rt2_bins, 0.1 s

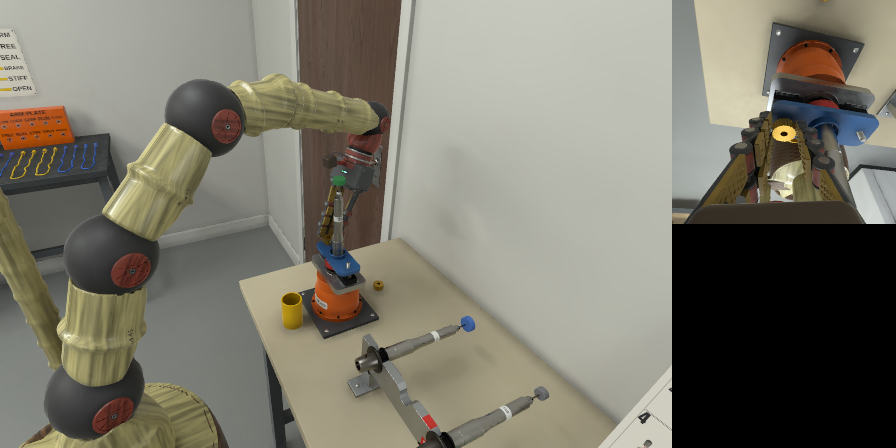R 559 165 1013, -40 -5 -91, 13 -99 0, 26. Camera 130 -501 1506, 47 72 -51, 84 -54 2

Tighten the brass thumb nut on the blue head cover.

0 127 127 128 127 128 106 223
